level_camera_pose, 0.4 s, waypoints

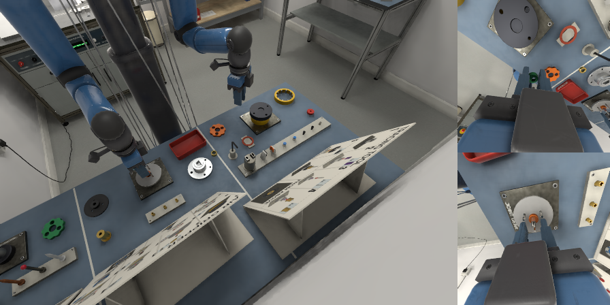R -327 611 363, 0 100 0, 55 -1 -83, 29. L 12 549 624, -1 100 0, -44 0 -90, 21. Base. Camera 680, -4 82 57, 100 5 0
R418653341500600500555499417029 L503637406499600500456500410021 B500500500

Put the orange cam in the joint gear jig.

R418645340500600500555500417029 L524637415500600500456500410000
